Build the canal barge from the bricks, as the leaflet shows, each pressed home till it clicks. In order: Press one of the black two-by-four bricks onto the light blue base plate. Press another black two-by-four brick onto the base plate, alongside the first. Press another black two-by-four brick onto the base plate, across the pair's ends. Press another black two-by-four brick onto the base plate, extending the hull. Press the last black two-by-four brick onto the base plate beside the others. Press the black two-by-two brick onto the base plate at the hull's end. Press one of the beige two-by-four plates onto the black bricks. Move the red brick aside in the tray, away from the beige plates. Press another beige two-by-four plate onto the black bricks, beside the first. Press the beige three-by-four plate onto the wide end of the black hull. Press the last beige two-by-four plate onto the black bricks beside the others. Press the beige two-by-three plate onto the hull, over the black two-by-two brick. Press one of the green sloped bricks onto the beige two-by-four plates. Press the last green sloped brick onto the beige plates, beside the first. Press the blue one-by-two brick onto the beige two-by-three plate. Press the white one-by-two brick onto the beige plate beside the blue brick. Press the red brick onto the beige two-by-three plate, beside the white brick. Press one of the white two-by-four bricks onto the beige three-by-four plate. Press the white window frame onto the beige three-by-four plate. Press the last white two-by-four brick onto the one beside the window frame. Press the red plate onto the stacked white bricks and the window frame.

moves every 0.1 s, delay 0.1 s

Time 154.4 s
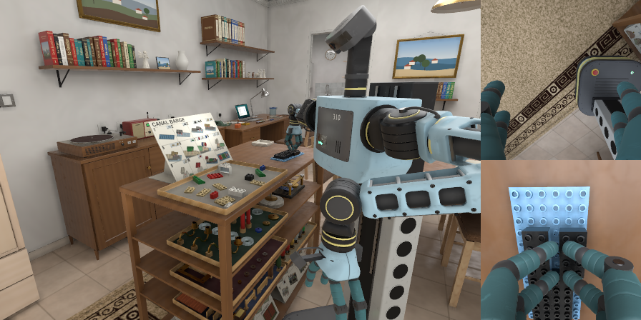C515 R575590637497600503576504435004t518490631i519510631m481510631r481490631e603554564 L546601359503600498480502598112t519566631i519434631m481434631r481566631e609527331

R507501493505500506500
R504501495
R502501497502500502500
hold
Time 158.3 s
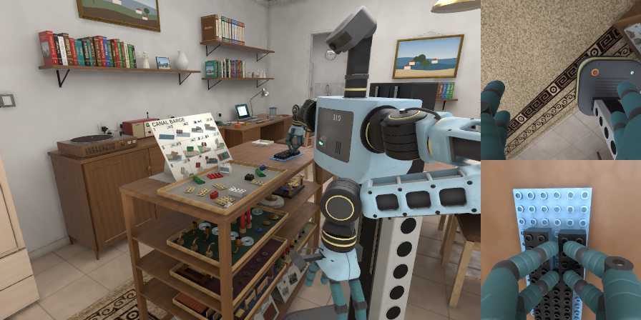C515 R575590637490599509575514435004t518490631i519510631m481510631r481490631e605557561 L546601359503600498480502598112t519566631i519434631m481434631r481566631e609527331

R506502493
R504503494
R502505496
R500505497
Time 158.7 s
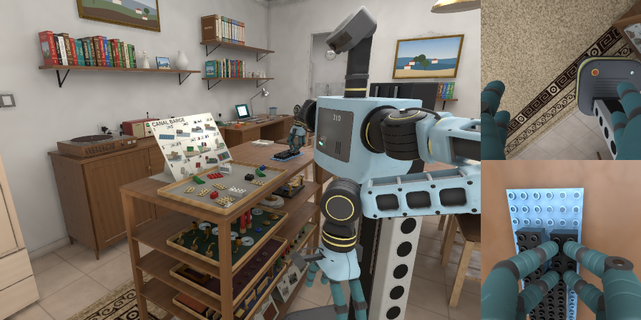C515 R577590636490599509575514435004t518490631i519510631m481510631r481490631e607558559 L546601359503600498480502598112t519566631i519434631m481434631r481566631e610527331

R500505498
hold
Ri500502501m500503501
Rm500504502
Ri500503502m500505502
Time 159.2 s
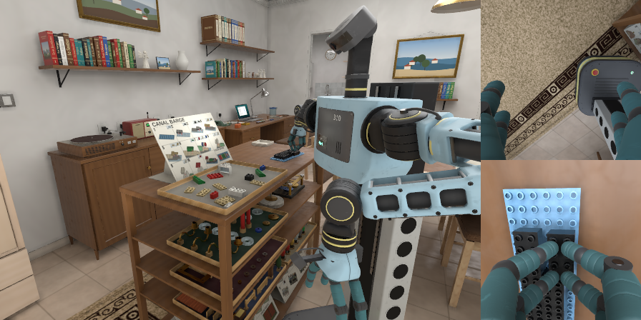C515 R577591635490599509575514435002t518490631i519508630m481507630r481490631e607558559 L546601359503600498480502598112t519566631i519434631m481434631r481566631e609527331

Ri500504502
Rm500506502
hold
Ri500505503m500507503
Rm500507503
Ri500505503m500508503
Ri500506503
Rm500508503
R499504499
R498504500m500508503
R497504500i500507502
R495505501
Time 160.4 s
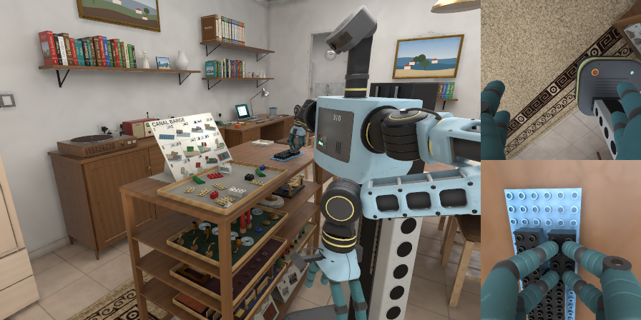C515 R577590636490599509575514435004t518490631i519510631m481510631r481490631e607558559 L546601359503600498480502598112t519566631i519434631m481434631r481566631e609527331

R494505502
R493505502m500507502
R493505503
R493505503i500503501m500504502
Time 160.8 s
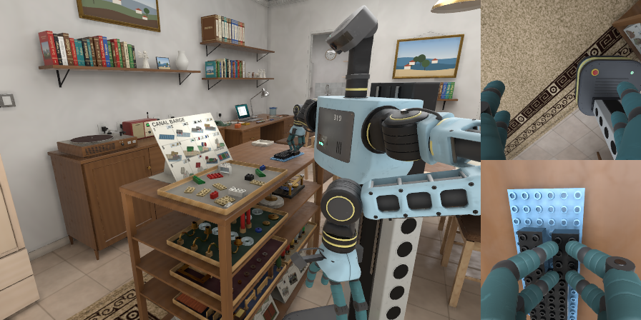C515 R576590636490599509575513435008t518490631i519514632m481514632r481490631e606557560 L546601359503600498480502598112t519566631i519434631m481434631r481566631e609527331

R493506503i500501501
Ri500499501m500500501
Ri500498500m500498501
Ri500497500m500497500
